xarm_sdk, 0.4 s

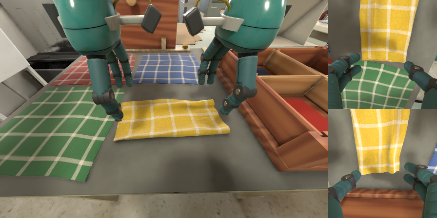R 368 -108 72, 0 1 -100, 99 10 0, 78, tips 0 -48 145, 12 47 146, -12 47 147. L 354 85 75, 0 0 -100, -99 -12 0, 78, tips 0 48 146, 12 -47 147, -12 -47 147. Base. Head 0 48. Camera 186 0 218, 67 0 -74, 0 -100 0
right.set_servo_cartesian([368.3, -108.2, 72.1, -179.8, -0.4, 95.9])
right.set_gripper_position(527)
right.move_thumb(0.0, -48.2, 145.4)
right.move_index(11.5, 47.2, 146.5)
right.move_middle(-11.5, 46.9, 146.6)
left.set_servo_cartesian([353.9, 85.4, 74.8, 179.8, 0.1, -82.9])
left.set_gripper_position(527)
left.move_thumb(0.0, 48.3, 145.6)
left.move_index(11.5, -47.2, 146.8)
left.move_middle(-11.5, -46.8, 146.6)
base.move(0.0, 0.0, 0.0)
head.move(0.0, 47.9)

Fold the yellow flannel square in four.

right.set_servo_cartesian([368.5, -94.2, 77.9, -179.8, 0.1, 81.4])
right.set_gripper_position(372)
right.move_thumb(0.0, -37.7, 145.5)
right.move_index(11.5, 36.8, 146.5)
right.move_middle(-11.5, 36.4, 146.6)
left.set_servo_cartesian([353.1, 120.8, 97.4, 179.9, 0.1, -83.9])
left.set_gripper_position(285)
left.move_thumb(0.0, 29.3, 145.7)
left.move_index(11.5, -27.0, 146.8)
left.move_middle(-11.5, -26.6, 146.7)
base.move(0.0, 0.1, 0.0)
